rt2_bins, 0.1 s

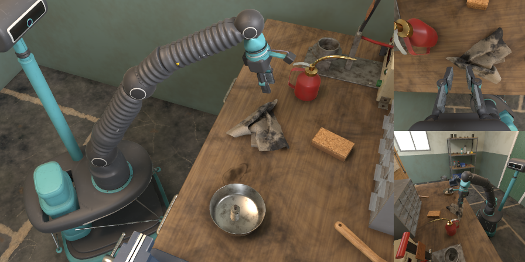R 615 -243 953, 27 -12 -95, -72 -69 -12, 28. Camera 135 -962 1804, 19 59 -78, 93 -37 -5

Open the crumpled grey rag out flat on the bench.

0 122 122 126 130 131 121 189
